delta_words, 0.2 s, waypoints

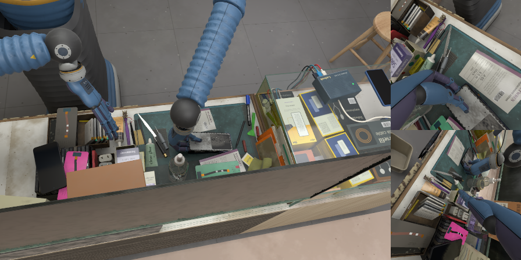R -287 799 426, -47 84 -28, 86 37 -35, 32, tips 62 120 84, 27 162 110, 4 172 117, -18 163 112. L 88 927 416, 60 80 5, 79 -60 8, 8, tips 15 -25 144, 23 -49 142, 6 -47 142, -10 -52 136. Camera 962, 9 89 44, 100 -10 0

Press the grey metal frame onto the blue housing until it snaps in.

R near 1 open 1t500500500i500502498m500501500r500500500 L left 4 down 2 tipnear 1 tipleft 12 open 38t500518499i499476499m500477499r500481501
